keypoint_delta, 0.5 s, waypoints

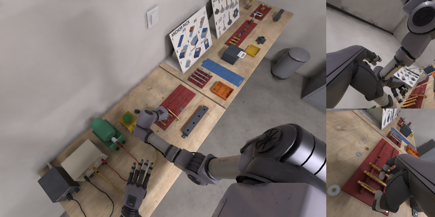R -24 819 357, 0 100 0, 64 0 77, 16, tips 15 24 108, 23 66 109, 5 43 74, -11 40 66, -27 37 59. L -64 675 41, 28 43 86, -13 91 -40, 96, tips 15 12 123, 26 -105 124, 5 -106 125, -16 -106 122, -40 -102 103. Base. Head -52 63. Camera 1669, 0 89 45, 100 0 0

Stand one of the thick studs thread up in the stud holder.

R500500500503500503497500497t500501503i500499504m500500503r500500500l500499500 Lt500500500 B500500500
